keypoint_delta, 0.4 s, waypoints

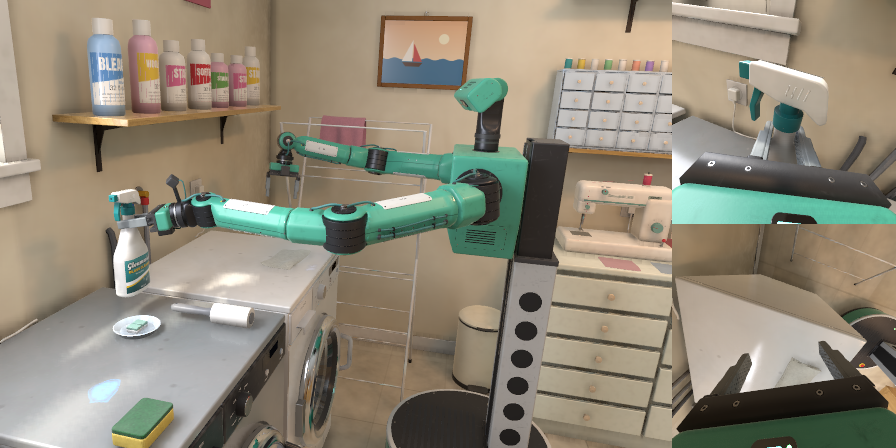R -197 425 1914, -7 99 -15, 96 11 24, 99. L -517 358 1214, -98 18 -7, -7 2 100, 31. Camera 603, 1 27 96, 100 -4 0

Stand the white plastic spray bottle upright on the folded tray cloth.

R501500500499500501499500501 L540494557502499481496500542
